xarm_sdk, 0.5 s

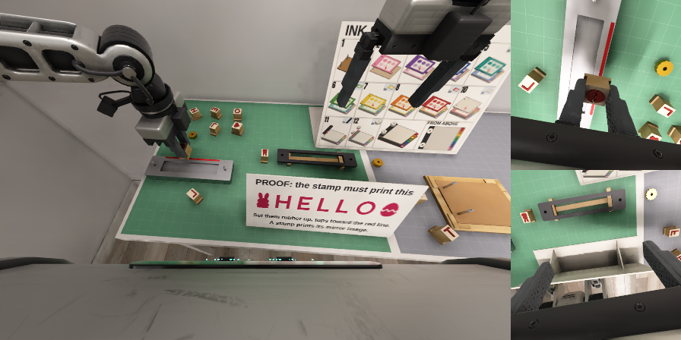R 349 -202 245, 0 0 -100, 0 -100 0, 110. L 375 183 84, 0 0 -100, 99 -10 0, 25. Base. Head 0 59. Camera 108 0 419, 52 0 -86, 0 -100 0
right.set_servo_cartesian([349.1, -202.0, 244.5, -179.9, 0.0, 0.0])
right.set_gripper_position(850)
left.set_servo_cartesian([375.0, 182.8, 83.7, 179.7, 0.1, 84.2])
left.set_gripper_position(195)
base.move(0.0, 0.0, 0.0)
head.move(0.1, 58.9)

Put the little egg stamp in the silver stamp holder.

right.set_servo_cartesian([349.3, -202.0, 244.6, -180.0, 0.0, 0.0])
left.set_servo_cartesian([358.5, 217.5, 73.4, 179.9, -0.2, 86.1])
left.set_gripper_position(158)
base.move(-0.2, 0.0, 0.0)
